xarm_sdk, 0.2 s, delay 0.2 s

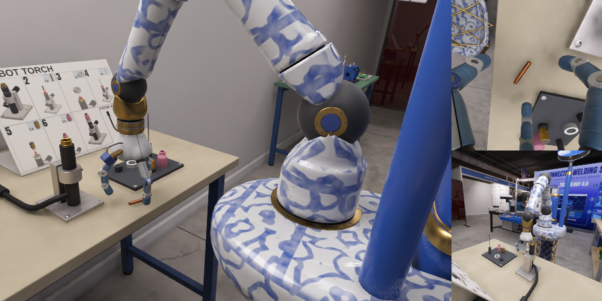R 485 6 40, 0 0 -100, 93 -36 0, 97, tips 0 -61 147, 48 27 147, -46 27 147. Camera -16 543 450, 40 -83 -38, -88 -46 7
arm.set_servo_cartesian([485.2, 6.5, 40.3, -179.9, 0.0, 69.1])
arm.set_gripper_position(581)
arm.move_thumb(0.0, -60.6, 146.8)
arm.move_index(48.2, 27.5, 146.9)
arm.move_middle(-46.5, 26.8, 146.6)

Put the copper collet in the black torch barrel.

arm.set_servo_cartesian([486.3, 6.9, 34.6, -179.9, 0.0, 67.5])
arm.set_gripper_position(389)
arm.move_thumb(0.0, -47.3, 146.8)
arm.move_index(31.9, 17.9, 137.7)
arm.move_middle(-29.7, 17.1, 134.9)
